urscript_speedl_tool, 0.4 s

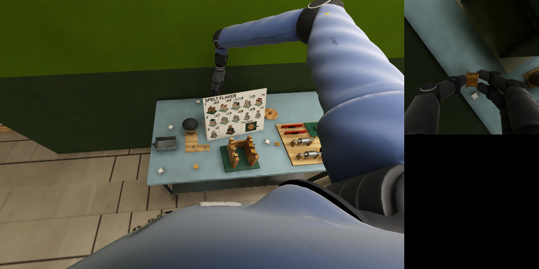R 108 736 842, 0 100 0, -50 0 -87, 20, tips 0 -21 177, 15 22 178, -15 22 178. Base. Camera 894, 0 84 54, 100 0 0

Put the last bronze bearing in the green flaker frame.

speedl(in_tool([0.000, -0.001, -0.198, 0.02, 0.00, 0.07]), a=5)
rq_move(246)
set_thumb([0.000, 0.000, 0.000])
set_index([0.000, 0.000, 0.000])
set_middle([0.000, 0.000, 0.000])
set_base([0.000, 0.000, 0.000])
